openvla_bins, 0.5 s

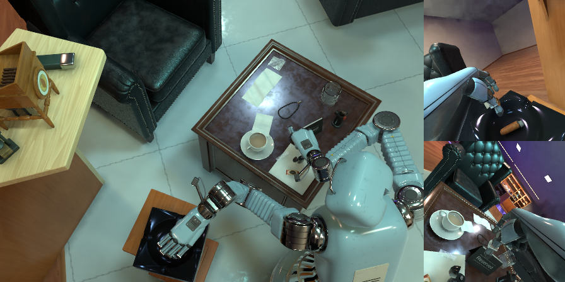R 342 0 1627, 18 19 97, -39 -88 25, 27, tips 16 53 128, 17 123 127, 7 69 81, -9 63 71, -20 60 62. L -136 321 1335, -32 36 88, 62 -62 48, 49, tips 16 -56 128, 25 -122 127, 7 -122 127, -11 -123 122, -27 -126 107. Camera 1682, -4 -43 -90

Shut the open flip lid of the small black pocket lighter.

141 167 170 138 170 99 62 128 128 128 128 128 128 128 128 128 128 128 128 127 128 129 128 128 128 128 128 128 117 128 128 128 128 128 128 128 128 128 128 128 128 128 128 128
